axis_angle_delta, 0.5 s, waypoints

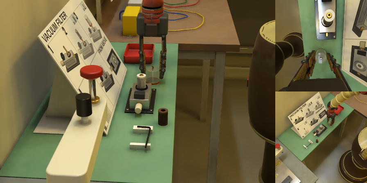R 480 202 42, 0 0 -100, 97 24 0, 42. Camera 76 1458 616, 31 -84 -44, -94 -33 -1

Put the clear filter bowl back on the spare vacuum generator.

position: 0.0 0.0 0.8; rotation: 0.68 -0.65 -0.33 0.4; gripper: 3.7
